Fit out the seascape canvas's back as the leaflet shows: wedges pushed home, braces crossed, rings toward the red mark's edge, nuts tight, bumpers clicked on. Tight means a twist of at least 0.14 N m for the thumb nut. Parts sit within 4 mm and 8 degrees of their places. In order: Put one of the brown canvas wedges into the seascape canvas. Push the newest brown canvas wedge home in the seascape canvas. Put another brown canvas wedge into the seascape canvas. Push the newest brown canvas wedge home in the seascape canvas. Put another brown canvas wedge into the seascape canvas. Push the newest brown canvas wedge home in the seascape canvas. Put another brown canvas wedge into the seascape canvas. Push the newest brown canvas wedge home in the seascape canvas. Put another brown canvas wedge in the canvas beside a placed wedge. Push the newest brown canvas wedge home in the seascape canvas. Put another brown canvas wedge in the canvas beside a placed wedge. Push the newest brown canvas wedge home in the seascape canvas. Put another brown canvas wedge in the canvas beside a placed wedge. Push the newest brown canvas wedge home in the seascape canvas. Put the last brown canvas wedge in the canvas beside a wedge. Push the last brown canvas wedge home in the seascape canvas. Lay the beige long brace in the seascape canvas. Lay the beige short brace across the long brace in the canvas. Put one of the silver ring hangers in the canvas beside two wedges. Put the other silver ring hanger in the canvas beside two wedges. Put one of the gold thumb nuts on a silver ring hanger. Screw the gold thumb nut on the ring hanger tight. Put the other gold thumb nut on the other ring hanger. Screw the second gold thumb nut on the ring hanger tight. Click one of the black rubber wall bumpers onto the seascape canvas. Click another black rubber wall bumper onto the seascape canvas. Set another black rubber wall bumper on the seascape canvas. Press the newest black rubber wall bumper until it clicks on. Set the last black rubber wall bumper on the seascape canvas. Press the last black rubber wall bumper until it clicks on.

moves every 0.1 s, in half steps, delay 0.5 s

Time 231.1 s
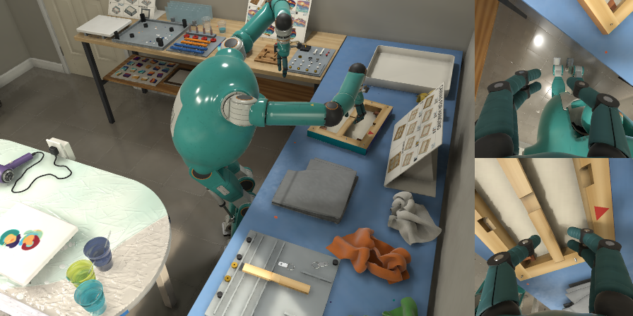C542 R611782625502600501554500416042t500470645i512529646m488529647e572729562 L537742668500600500509500400040t500529646i512472647m488472647e534696741

R498488415500582500500
R498488415500582500500
R498486415498582501500
R498486415498582501500
R500486416499582498500
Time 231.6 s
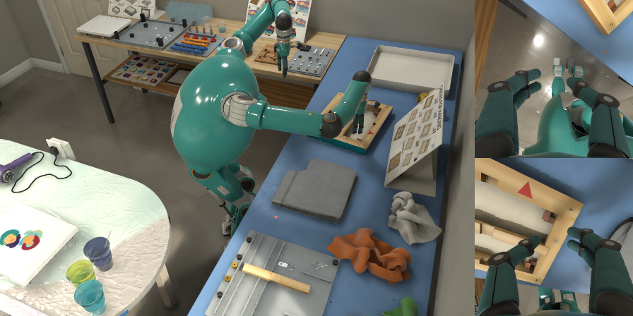C542 R610778601504600499479500402042t500470645i512529646m488529647e567727542 L537742668500600500509500400040t500529646i512472647m488472647e534696741

R500488416499580498500
R498488415500582500500
R498486415498582501500
R498488420498576501500
R500488429499568498500
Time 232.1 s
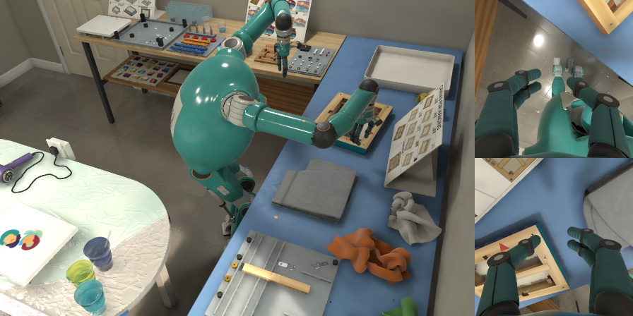C542 R610774577502600497416500446042t500470645i512529646m488529647e560725526 L537742668500600500509500400040t500529646i512472647m488472647e534696741

R500490445499552498500
R499494464500534500500
R499498480500520500500
hold
hold
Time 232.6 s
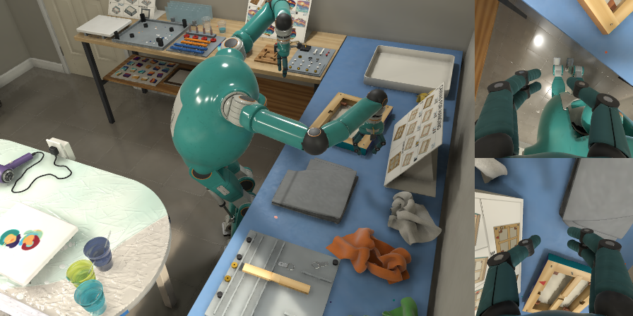C542 R610771554499600496402500519042t500470645i512529646m488529647e551722515 L537742668500600500509500400040t500529646i512472647m488472647e534696741

hold
B500499497
B499496487
B499493473
B498490459
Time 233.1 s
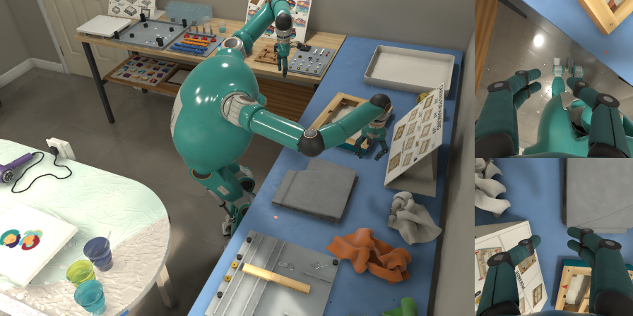C542 R610770547498600497409500541042t500470645i512529646m488529647e547720512 L537742668500600500509500400040t500529646i512472647m488472647e534696741

B498487448
B497484439
B497482433
B496482429
B496482428
B496482431
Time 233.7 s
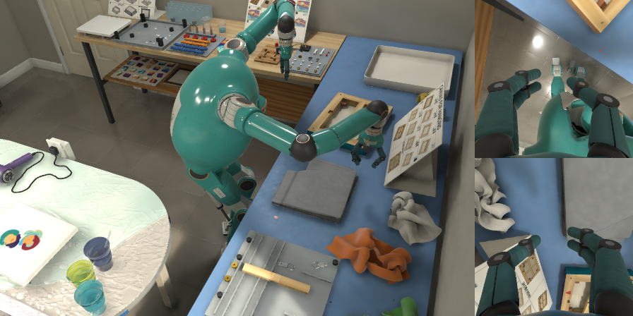C542 R603770534498600496412500548042t500470645i512529646m488529647e538720503 L540742660500600500501500400040t500529646i512472647m488472647e542696733

B497484437
B498486444
B498488454
B498491467
B499495481
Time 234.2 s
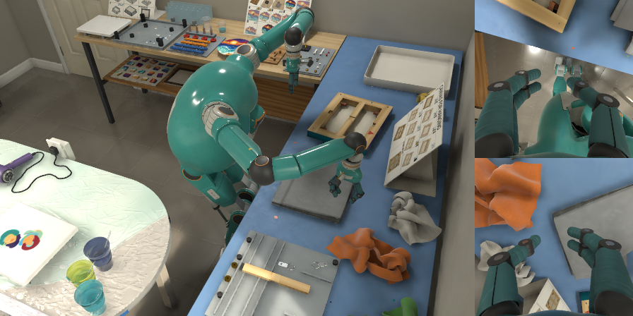C542 R573770492497600497427500569042t500470645i512529646m488529647e502720479 L544742630500600500475500403040t500529646i512472647m488472647e565696701

hold
hold
hold
hold
hold
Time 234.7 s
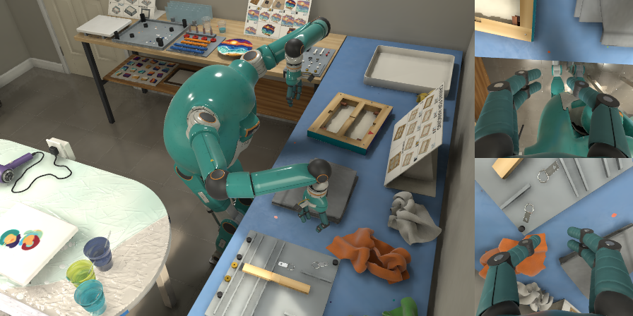C542 R543770467497600498442500582042t500470645i512529646m488529647e471720468 L542742607500600500457500410040t500529646i512472647m488472647e577696672

R496502493500508500500
R493502485500518500500
R484504472500534500500
R476506460500548500500
R470508452498560501500
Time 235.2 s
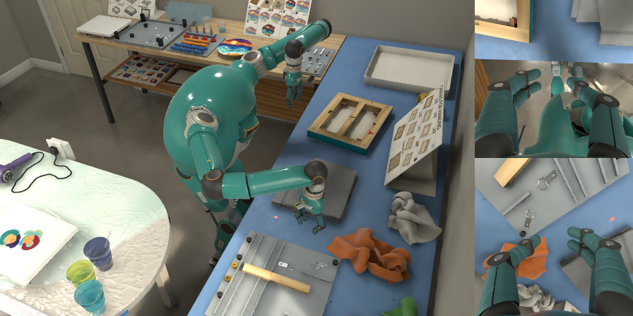C542 R542770466497600498443500582042t500470645i512529646m488529647e470720468 L542742606500600500456500410040t500529646i512472647m488472647e577696671

R466510445500568503500
R466510442501568502500
R466512442500566500500
R469520448498556501500
R471528451498542501500
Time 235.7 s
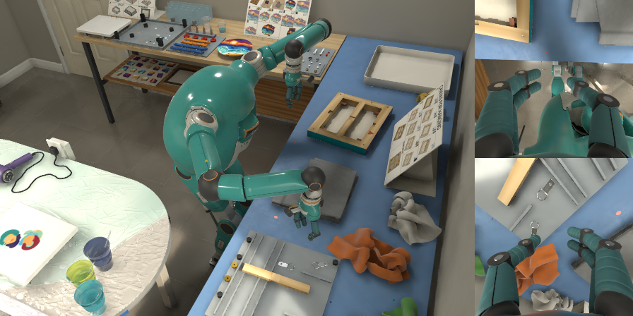C542 R538771460496600499465500594042t500470645i512529646m488529647e467720467 L542742606500600500456500410040t500529646i512472647m488472647e577696671

R473540452500524500500
R476546457500512500500
R477544464
R482540470
R487528479
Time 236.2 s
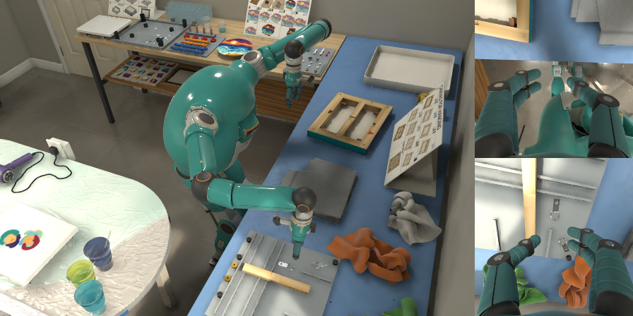C542 R529774444495600502526499597042t500470645i512529646m488529647e461721466 L542742606500600500456500410040t500529646i512472647m488472647e577696671

R492518488
R498508494
hold
hold
hold
